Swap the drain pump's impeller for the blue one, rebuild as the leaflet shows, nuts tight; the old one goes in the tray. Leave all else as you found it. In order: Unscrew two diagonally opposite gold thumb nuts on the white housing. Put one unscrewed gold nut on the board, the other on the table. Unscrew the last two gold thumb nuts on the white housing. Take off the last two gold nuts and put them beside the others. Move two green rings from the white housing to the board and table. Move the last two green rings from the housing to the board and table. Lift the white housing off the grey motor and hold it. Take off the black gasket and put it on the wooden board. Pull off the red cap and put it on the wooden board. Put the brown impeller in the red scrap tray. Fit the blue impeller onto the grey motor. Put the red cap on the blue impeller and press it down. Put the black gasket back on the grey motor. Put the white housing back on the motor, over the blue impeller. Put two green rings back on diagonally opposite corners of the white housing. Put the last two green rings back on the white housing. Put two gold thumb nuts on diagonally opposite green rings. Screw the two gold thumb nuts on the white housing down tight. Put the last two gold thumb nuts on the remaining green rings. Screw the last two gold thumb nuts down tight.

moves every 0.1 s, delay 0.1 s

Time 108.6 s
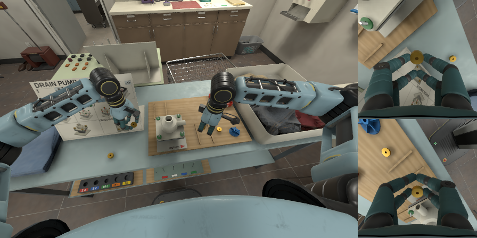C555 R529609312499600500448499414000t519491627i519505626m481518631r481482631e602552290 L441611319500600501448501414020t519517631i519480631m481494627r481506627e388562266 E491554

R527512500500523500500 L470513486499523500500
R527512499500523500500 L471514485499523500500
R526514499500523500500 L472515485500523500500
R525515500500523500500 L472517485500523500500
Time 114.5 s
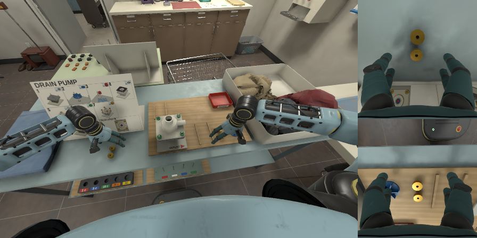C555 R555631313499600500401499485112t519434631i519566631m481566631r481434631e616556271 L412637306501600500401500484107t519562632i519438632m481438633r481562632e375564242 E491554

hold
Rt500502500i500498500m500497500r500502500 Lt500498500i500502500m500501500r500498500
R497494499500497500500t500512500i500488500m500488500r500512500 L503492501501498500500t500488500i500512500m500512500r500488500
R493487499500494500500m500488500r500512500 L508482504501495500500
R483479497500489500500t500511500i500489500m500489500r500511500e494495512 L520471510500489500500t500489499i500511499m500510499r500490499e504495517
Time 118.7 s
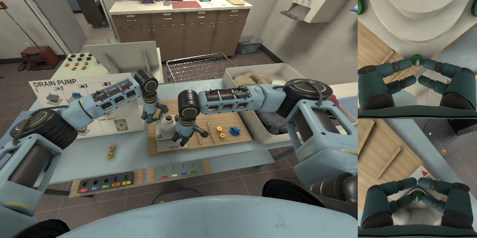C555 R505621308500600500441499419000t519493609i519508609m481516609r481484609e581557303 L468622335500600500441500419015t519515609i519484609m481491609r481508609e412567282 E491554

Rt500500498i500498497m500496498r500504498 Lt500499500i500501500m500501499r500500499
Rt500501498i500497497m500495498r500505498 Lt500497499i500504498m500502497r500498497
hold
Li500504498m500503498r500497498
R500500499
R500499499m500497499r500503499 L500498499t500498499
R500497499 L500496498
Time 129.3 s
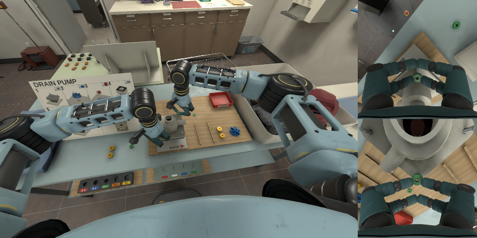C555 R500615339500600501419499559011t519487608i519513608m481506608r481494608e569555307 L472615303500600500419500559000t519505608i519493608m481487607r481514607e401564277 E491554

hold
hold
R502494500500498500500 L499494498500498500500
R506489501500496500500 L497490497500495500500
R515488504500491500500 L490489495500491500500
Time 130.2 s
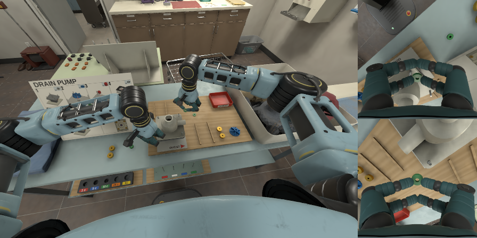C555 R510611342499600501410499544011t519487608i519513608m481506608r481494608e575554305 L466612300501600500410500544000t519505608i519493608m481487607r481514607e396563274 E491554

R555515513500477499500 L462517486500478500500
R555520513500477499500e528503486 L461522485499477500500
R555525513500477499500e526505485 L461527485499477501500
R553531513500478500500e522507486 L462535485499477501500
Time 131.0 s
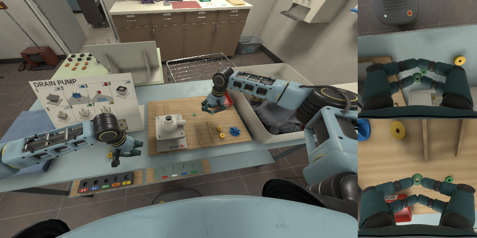C555 R545630352499600500400499493011t519487608i519513608m481506608r481494608e594558296 L441633292501600500400501493000t519505608i519493608m481487607r481513607e379566251 E491554

R511530502501493500500 L493532496500494500500
R504521500 L497522497501497500500
R501514498 L499515498
R500507498
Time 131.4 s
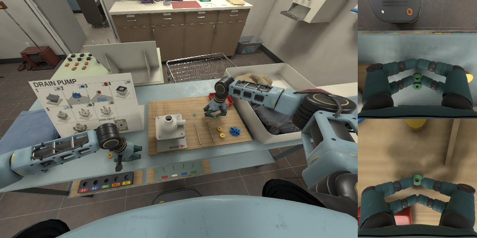C555 R549640353499600500401499485011t519487608i519513608m481506608r481494608e594562295 L439644291501600500401501485000t519505608i519493608m481487607r481513607e379569248 E491554

R500503498 L500503499
hold
hold
Lt500499499i500502498
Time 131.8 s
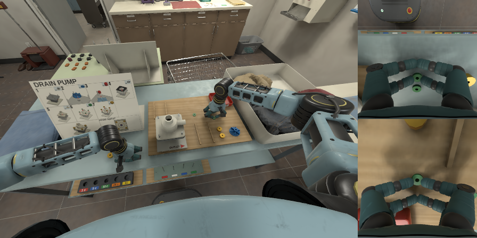C555 R549641353499600500401499485011t519487608i519513608m481506608r481494608e594563295 L438645291501600501401501485000t519505608i519493608m481487607r481513607e379570248 E491554

Lt500505500i500497499m500499500r500501500
Rt500502498i500497499 Lt500511501i500491501m500496502r500504502
Lt500512501i500489501m500495502r500505502
Lm500495502r500505502
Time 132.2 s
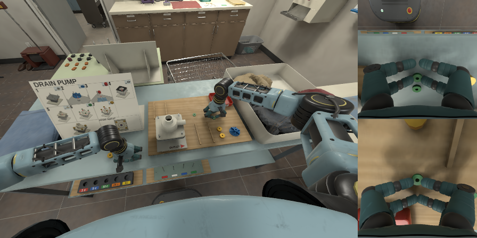C555 R549641353499600500401499485011t519487608i519514608m481506608r481494608e594563295 L438645291501600501401501485008t519512609i519488608m481485608r481515608e379570248 E491554

Lr500503501
Lm500499500r500501500
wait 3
L500496499
L501489499
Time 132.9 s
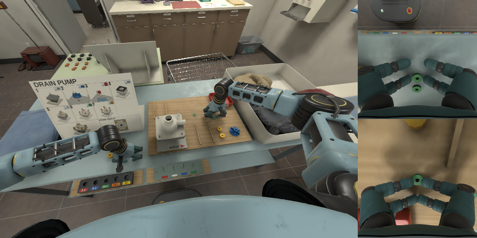C555 R549641353499600500401499485011t519487608i519513608m481506608r481494608e594563295 L438645291501600500401501485020t519518609i519481609m481482609r481518609e379570248 E491554

L501482499
L501479499
L501482499
L501489499
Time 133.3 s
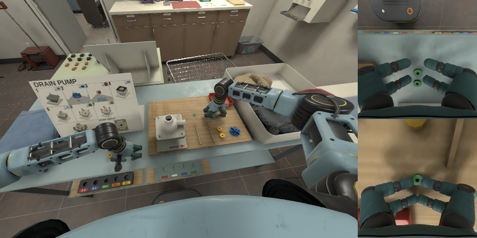C555 R549641353499600500401499485011t519487608i519513608m481506608r481494608e594563295 L439640291501600501401501485020t519518609i519481609m481482609r481518609e378568247 E491554

hold
hold
hold
Rt500502500m500497499r500503499 Lt500506500i500494500m500494500r500506500
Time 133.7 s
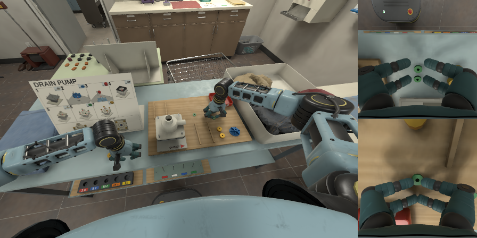C555 R549641353499600500401499485011t519487608i519514608m481506608r481494608e594563295 L439638291501600500401501485020t519518609i519481609m481482609r481518609e378567247 E491554

Rt500501500i500499500m500499500r500501500 Lt500516508i500483509m500483509r500517509
Rt500499500i500501500m500501500r500499500 Lt500523518i500472522m500471522r500529522
Rt500497500i500504500m500503500r500497500 Lt500526520i500475520
Rt500494500i500506500m500505499r500495499 Li500484512m500484512r500516512
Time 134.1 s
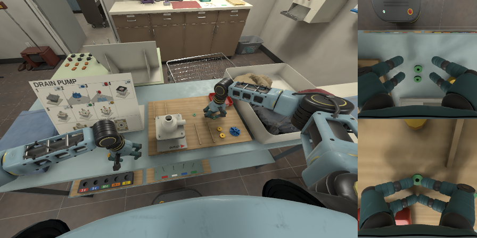C555 R549641353499600500401499485011t519486608i519514608m481507609r481493609e594563295 L439638291501600500401501485059t519537623i519462624m481462624r481538624e378567248 E491554

Rt500496501i500507501m500510500r500489500 Lt500510505i500490504m500490504r500510504
Ri500502500m500509500 Lm500495501r500505501
hold
Ri500499500
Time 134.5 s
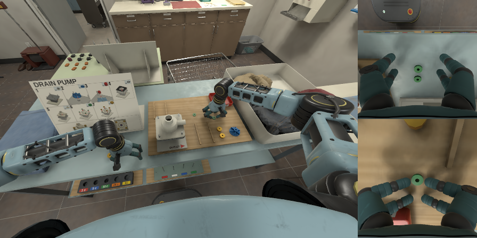C555 R549642352499600500401499485022t519482609i519519609m481516609r481483609e594563295 L439638291501600500401501485087t519552631i519448631m481449631r481551631e378567247 E491554

Rm500502500
R500498499 L500498499
R500491499 L502488500500504500500
R500481499500498500500 L505475502500510500500
R499466496500493500500 L515460510500520500500
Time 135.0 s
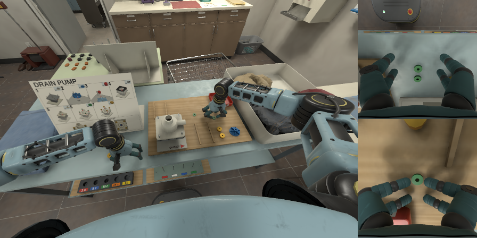C555 R549641352499600500401499485021t519482609i519519609m481518609r481482609e594563295 L439637291501600500401501486088t519552631i519448631m481449631r481551631e378567247 E491554

R496452492500485500500 L526451517500529501500
R491440485500472500500 L540447526500538501500e525488549
R484435478499460500500e509474497 L550449531500543501500
R477436469499450500500 L556453534500547500500
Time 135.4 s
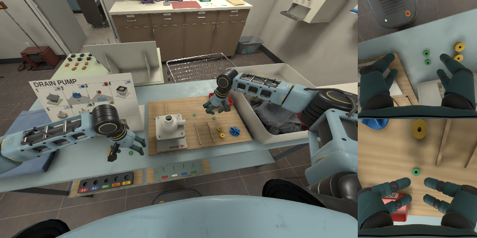C555 R547627350499600501405499470021t519482609i519519609m481519609r481482609e598558294 L447622296500600501401500516088t519552631i519448631m481449631r481551631e382564257 E491554

R473443463499443499500 L559457536500549500500
R471452458499440499500 L561462537500551500500
R471462457499439499500 L562467537500553500500
R472474460499442500500 L558476535500551499500
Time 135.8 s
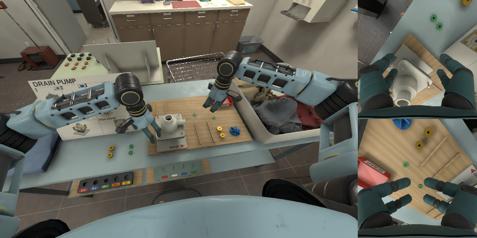C555 R539606339499600501441500419021t519482609i519519609m481519609r481482609e600550292 L466606309500600499426500568088t519552631i519448631m481449631r481551631e398558276 E491554

R475485465499448500500e494494505 L549484531501547499500e551485525
R481496475499458500500e495496504 L533496521502535499500
R488503483499470500500 L518504512502524499500
R493505491499483500500 L507507504
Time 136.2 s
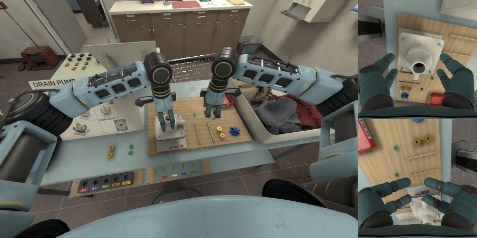C555 R530600327500600500500500400021t519482609i519519609m481519609r481482609e598548293 L484600320499600498474501597088t519552631i519448631m481449631r481551631e416554286 E491554

R496502495500492500500
hold
hold
R500500499
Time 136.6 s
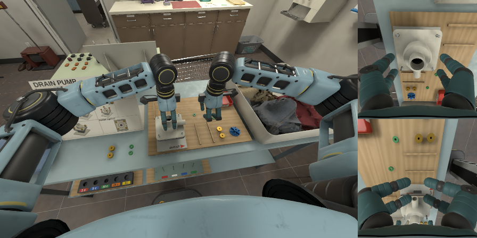C555 R529601325500600500516500401021t519482609i519519609m481519609r481482609e598548293 L486602322500600499484501599088t519552631i519448631m481449631r481551631e418554287 E491554

L499501499
L499507499
L499514498
L499519498500501500500
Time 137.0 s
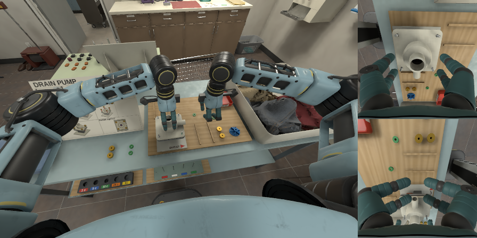C555 R529601326500600500515500401021t519482609i519519609m481519609r481482609e598548293 L486603322500600500484500599088t519552631i519448631m481449631r481551631e418555287 E491554

L499521498
L499519498
L499515499501500500500
L499511499
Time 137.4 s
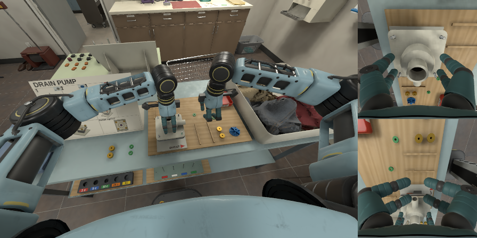C555 R529601326500600500515500401021t519482609i519519609m481519609r481482609e598548293 L486610322500600499485500599088t519552631i519448631m481449631r481551631e418558287 E491554

L499507499
L499504499
hold
hold
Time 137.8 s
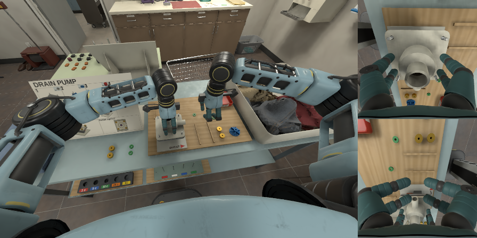C555 R529601326500600500515500401021t519482609i519519609m481519609r481482609e598548293 L486612322500600500485500599088t519552631i519448631m481449631r481551631e418559286 E491554

hold
Lt500495500i500506500m500506500r500494500
L499500499t500488493i500512493m500512491r500488491
Lt500489492i500512492m500512490r500488490
Lt500484484i500517484m500516484r500484484
Lt500493497i500508499m500508500r500492500
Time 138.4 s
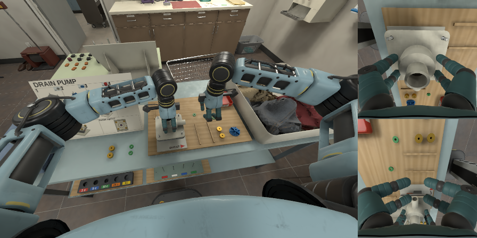C555 R529601326500600500515500401021t519482609i519519609m481519609r481482609e598548293 L486613322500600500485500599067t519541626i519458627m481458626r481541626e418560286 E491554

Lt500491503i500517501m500516502r500484502
L499497498t500485503i500527499m500527499r500474500
L500495498t500482500i500530495m500531495r500471495
L500492499t500483495i500527492m500527491r500473491
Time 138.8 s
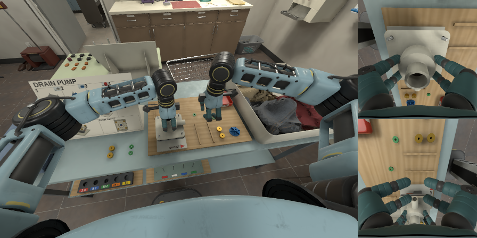C555 R529601326500600500515500401021t519482609i519519609m481519609r481482609e598548293 L486613322500600500485500599056t519536625i519464625m481464625r481536625e418560286 E491554

L500488499i500526491r500472490
L499483499
L499479499
L499478499
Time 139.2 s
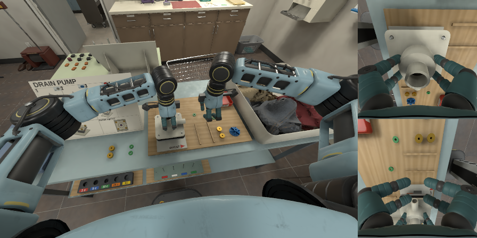C555 R529601325500600500515500401021t519482609i519519609m481519609r481482609e598548293 L486609322500600500485500599056t519536625i519463626m481464625r481536625e418558286 E491554

L499480499499500500500
L500486499
hold
hold
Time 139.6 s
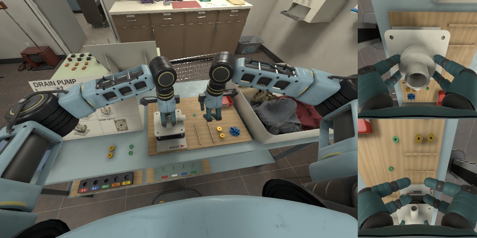C555 R529601326500600500515500401021t519482609i519519609m481519609r481482609e598548293 L486603322500600500485500599058t519537624i519462625m481462625r481537625e418555287 E491554

hold
Rt500499501i500500501m500500501r500499501
Rt500490509i500509509m500509509r500491509
Rt500470517i500534518m500534518r500466518
Rt500449514i500561511m500561511r500439511
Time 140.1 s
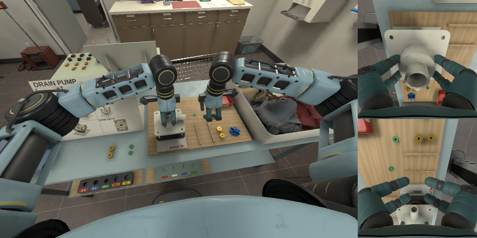C555 R529601326500600500515500401031t519476615i519523614m481523614r481477614e598548293 L486602322500600499485501599059t520537624i519462625m481462625r481538625e418555287 E491554

Rt500437496i500566496m500565496r500434496
Rm500547487r500453487
Rt500477488i500524487m500524487r500476487
Rt500492493
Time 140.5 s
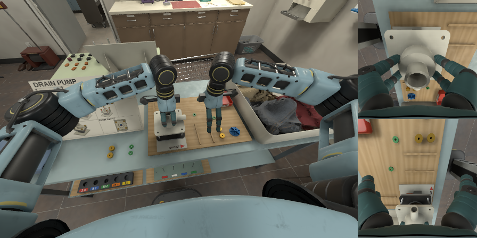C555 R529601326500600500515500401112t519410617i519590617m481589617r481410617e598548293 L486602322500600499485501599059t520537624i519462625m481462625r481538625e418555287 E491554

hold
R498499499t500505503i500494504m500494504r500506504 L497498498
R490498498t500513509i500487508m500487508r500513508 L489497495
R480498497t500512507 L479495492
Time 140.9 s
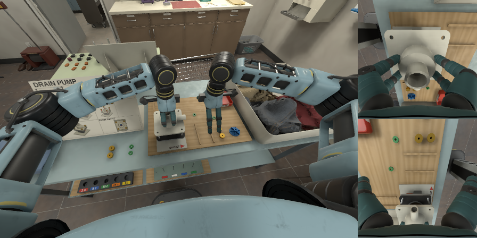C555 R528601326500600500515500401112t519410616i519591616m481591616r481409616e598548293 L485602322500600499485501599059t520537624i519462625m481462625r481538625e418555287 E491554

R466498495t500505503i500491505m500495503r500509505 L465492486
R454498493t500503501i500496502m500496502r500504502 L454491481e458497481
R443499493500500500500t500503502i500497502m500495503r500503502 L446491477e452496475
R437501493t500501501i500499500m500497501r500501500 L442492475e450496469
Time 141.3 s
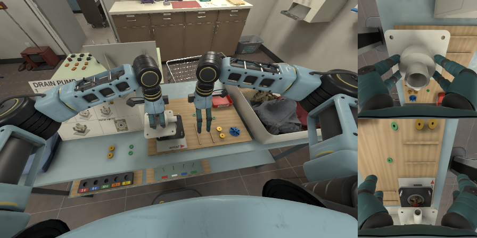C555 R517601324500600500515500401112t519419622i519581622m481582621r481419622e591548298 L474600317500600500485500599059t520537624i519462625m481462625r481538625e408555283 E491554

R436504493 L440493474e450498463
R438508493 L440494474t499482496i501530492m501529490r501471490e453497459
R447514494m500501500 L445497476e458498458
R458520495 L451501479e467498461
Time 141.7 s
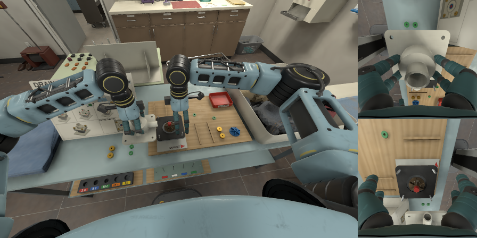C555 R496603322501600499515499401112t519420622i519580622m481579622r481420622e573549306 L454598309501600500485500599059t519537624i519462625m481462625r481538625e391554271 E491554

R474521497 L464506484
R487519498 L477509488
R497513499 L489508493
hold
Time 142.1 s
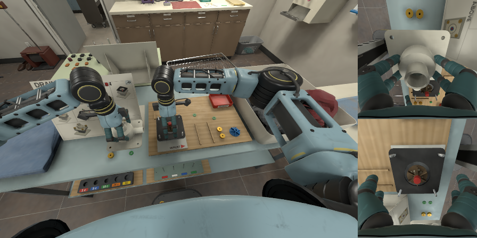C555 R487610322501600499515499401112t519419622i519580622m481580622r481420622e562552308 L442601304501600500485500599059t519537624i519462626m481461625r481537625e382554259 E491554

hold
L500499499i501530491m501530490r501471490
hold
R501500499 Li501530492m501530490r501471490
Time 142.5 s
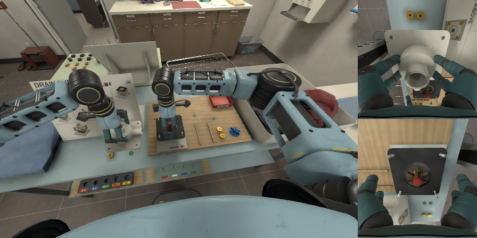C555 R486611322500600499515500401112t519419622i519580622m481580622r481420622e562553308 L441602303500600499485501599059t519537624i519462625m481461625r481537625e381555257 E491554

R501506499 Li501530492m501530490r501471490
R502512499 Li501530492m501530490r501471490
R502518499 Li501530492m501530490r501471490
R503520499 Li501530492m501530490r501471490
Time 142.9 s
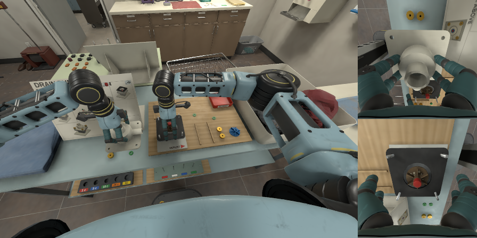C555 R486614322500600500515500401112t519419622i519580622m481580622r481420622e562554308 L441602303500600499485501599059t519537624i519462626m481461625r481537625e381555257 E491554

R502519499 Li501530492m501530490r501471490
R502515499 Li501530492m501530490r501471490
R501511498 Li501530492m501530490r501471490
R501508498 Li501530492m501530490r501471490
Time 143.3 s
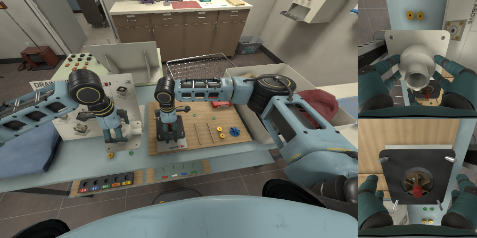C555 R487620322500600499515499401112t519419622i519580622m481580622r481420622e562557308 L441602303500600499485501599059t519537624i519462626m481461625r481537625e381555257 E491554

Li501530492m501530490r501471490
Li501530492m501530490r501471490
Li501530492m501530490r501471490
Li501530492m501530490r501471490
Li501530492m501530490r501471490
Li501530492m501530490r501471490
Li501530492m501530490r501471490
Li501530492m501530490r501471490
R502500500 Li501530492m501530490r501471490
Li501530492m501530490r501471490
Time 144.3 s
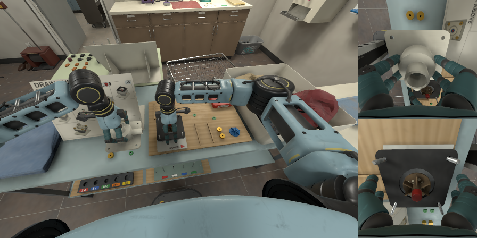C555 R487622321500600500515500401112t519419622i519580622m481580622r481420622e562558308 L441602303500600499485501599059t519537624i519462626m481461625r481537625e381555257 E491554

Lt499483497i501530492m501530490r501471490
Li501530492m501530490r501471490
Li501530492m501530490r501471490
Li501529491m501530489r501471489
Rt500513508i500489507m500488508r500511507 Li501529491m501530489r501471489
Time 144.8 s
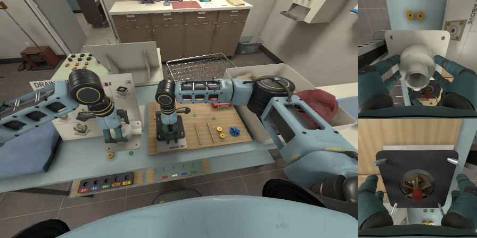C555 R487622322500600500515500401112t519419622i519580622m481580622r481420622e562558308 L441602303500600499485501599060t518538625i519462626m481462625r481538625e381555257 E491554

Li501529492m501530490r501471490
R500500499t500513507i500490507m500487508r500510507 Li501529492m501530490r501471490
Rt500502500i500501500m500497501r500502501 Li501529492m501530490r501471490
Rt500505502i500496502m500491503r500503501 Li501529492m501530490r501471490
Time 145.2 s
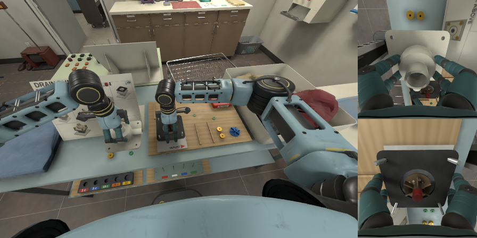C555 R487622322500600500515500401112t519428628i519574627m481574628r481427627e562558308 L441602303500600499485501599060t518538625i519462626m481462624r481538624e381555257 E491554

Rt500510503i500488504m500484505r500510503 Li501529492m501530490r501471490
R501499498t500513505i500483506m500479507r500515505 Li501529492m501530490r501471490
R501498499t500513505 Li501529492m501530490r501471490
R501496499t500513505 Li501529492m501530490r501471490
R500493498i500486505 Li501529492m501530490r501471490
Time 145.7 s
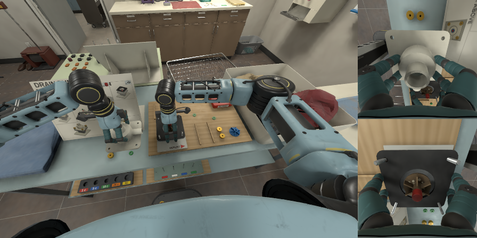C555 R487621322500600499515499401112t519428628i519572627m481572628r481428627e562558308 L441602303500600499485501599060t518538625i519462626m481462624r481538624e381555257 E491554

R500489498 Li501529492m501530490r501471490
R500487499 Li501529492m501530490r501471490
R501485500
R501485500
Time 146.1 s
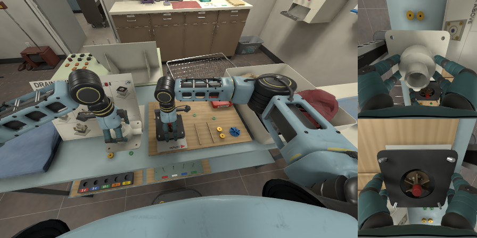C555 R487618322500600500515500401112t519429628i519572627m481572627r481428627e562557308 L441602303500600499485501599060t518538625i519462626m481462624r481538624e381555257 E491554

R502484499
R502484498
R502486498
hold
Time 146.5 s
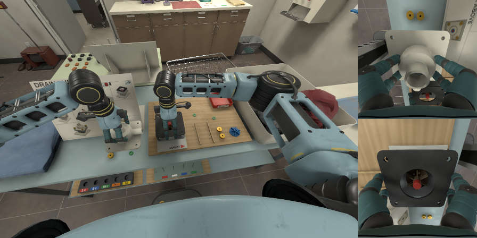C555 R487613322500600500515500401112t519429628i519572627m481572627r481428627e563555308 L441602303500600499485501599060t518538625i519462626m481462624r481538624e381555257 E491554

R501496499
hold
hold
hold
R502492499
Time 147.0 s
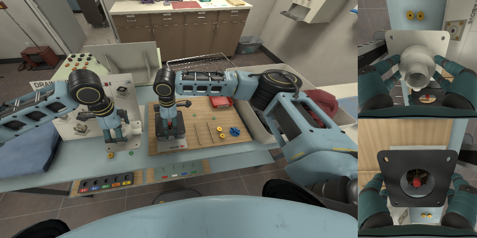C555 R487611321500600500515500401112t519429628i519572627m481572627r481428627e563554308 L441602303500600499485501599060t518538625i519462626m481462624r481538624e381555257 E491554

R505485499e505492500
R515479500e514488499
R528478501e524487497
R543484501
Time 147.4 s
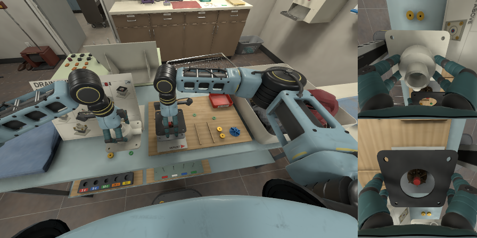C555 R489607322500600500515500401112t519429628i519572627m481572627r481428627e564551308 L441601303500600499485501599060t518538625i519462626m481462624r481538624e381555257 E491554

R555494501
R560507502
R560517502
R556527502
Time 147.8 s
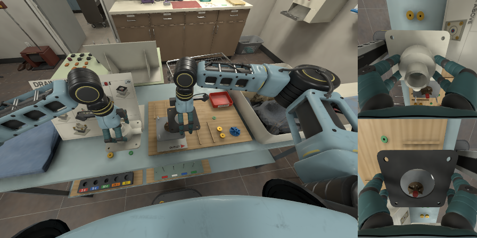C555 R505604322499600500515500401112t519429628i519572627m481572628r481428627e580549304 L441601303500600499485501599060t518538625i519462626m481462624r481538624e381555257 E491554

R553534502
R546540501
R540544501e525511481
R530546499
